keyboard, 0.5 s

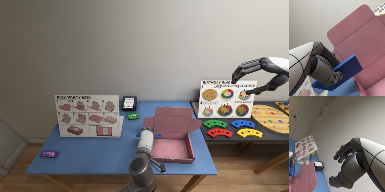R 350 261 349, -39 88 27, -73 -47 50, 48, tips 13 19 134, 25 83 135, 7 83 135, -11 84 131. L 31 616 363, 8 81 58, -12 59 -80, 2, tips 17 -41 133, 25 -60 135, 7 -59 135, -11 -57 130. Base. Head 0 41. Camera 1589, 0 66 75, 100 0 0

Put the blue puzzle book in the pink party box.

L> d76 f7 w1 x2 thumb -1 0 0
